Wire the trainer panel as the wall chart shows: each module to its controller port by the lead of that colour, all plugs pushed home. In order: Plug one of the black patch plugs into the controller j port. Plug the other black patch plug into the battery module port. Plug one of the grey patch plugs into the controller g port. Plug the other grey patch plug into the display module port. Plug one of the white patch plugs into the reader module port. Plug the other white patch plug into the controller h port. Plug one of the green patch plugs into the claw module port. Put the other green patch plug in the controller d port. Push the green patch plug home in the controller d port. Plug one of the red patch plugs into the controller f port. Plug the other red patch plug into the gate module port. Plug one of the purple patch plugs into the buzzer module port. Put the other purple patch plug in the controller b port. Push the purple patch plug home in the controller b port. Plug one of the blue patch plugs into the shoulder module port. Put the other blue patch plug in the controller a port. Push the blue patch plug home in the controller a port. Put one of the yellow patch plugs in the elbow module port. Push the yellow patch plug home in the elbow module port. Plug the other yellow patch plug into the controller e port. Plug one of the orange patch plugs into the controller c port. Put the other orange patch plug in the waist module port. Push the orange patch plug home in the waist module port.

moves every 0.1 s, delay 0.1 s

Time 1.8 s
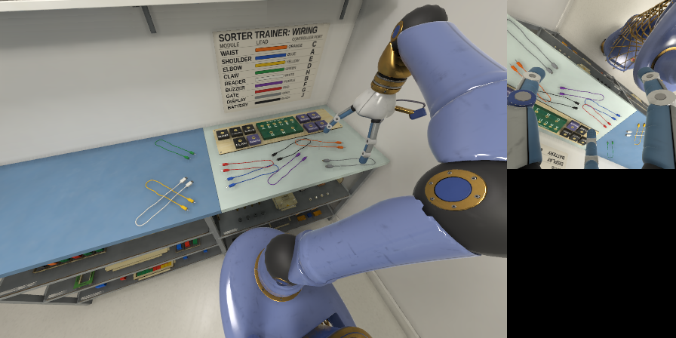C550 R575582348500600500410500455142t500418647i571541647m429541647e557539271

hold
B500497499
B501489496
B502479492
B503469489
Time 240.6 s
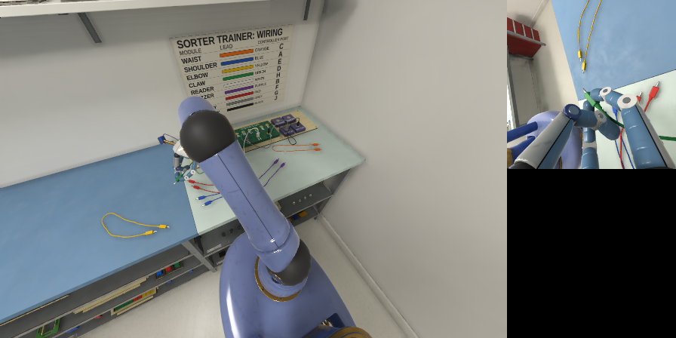C550 R433626347466578447541563566017t500528602i510501644m490501644e480550310

R550486519514497491500
R549488519514497491500
R550490520514497491500
R551491522514498491500
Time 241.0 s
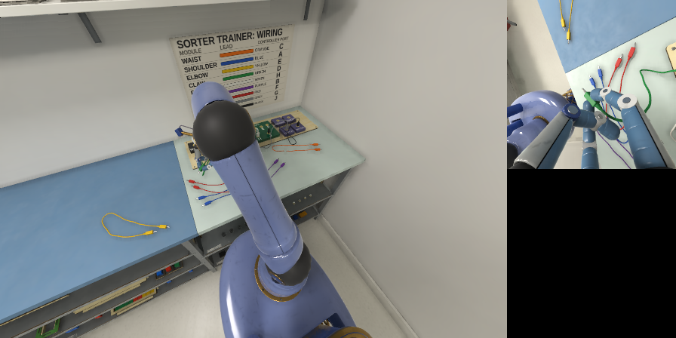C550 R454621356477590463544544578017t500528602i510501644m490501644e489543304

R551492523514498491500
R550493524514497491500e512492490
R550494525515497491500e512493490
R549495525515498491500
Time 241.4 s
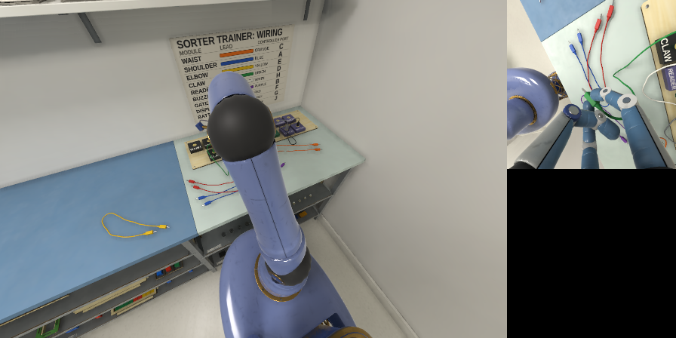C550 R475618366488597481545522586017t500528602i510501644m490501644e496539300

R548496525515498492500
R547497524515497492500
R545497524515497492500
R544496526515498492500
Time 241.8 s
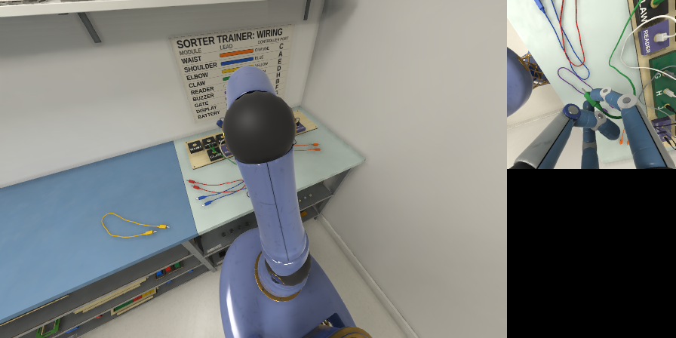C550 R496616377498600502543499590017t500528602i510501644m490501644e502536297

R542497530516498493500
R541498534516498493500
R540498536515498493500
R537499539515498493500
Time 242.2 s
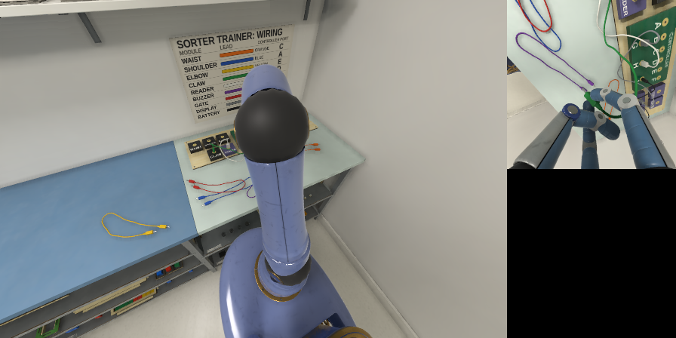C550 R513615390507597523540476589017t500528602i510501644m490501644e506535296

R531500543516497493500
R525502548517497493500
R515503550516498493500
R506504551516498494500
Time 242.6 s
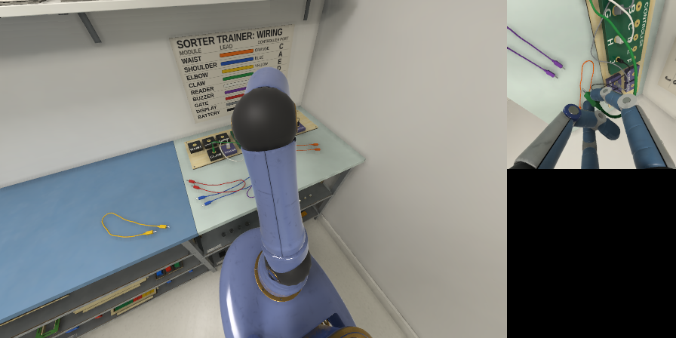C550 R525615409514589543534455582017t500528602i510501644m490501644e504537303

R494506552516497495500e482517526
R484508552516497495500e478520527
R474509551514498495500e477524527
R471510548511498496500e478527528
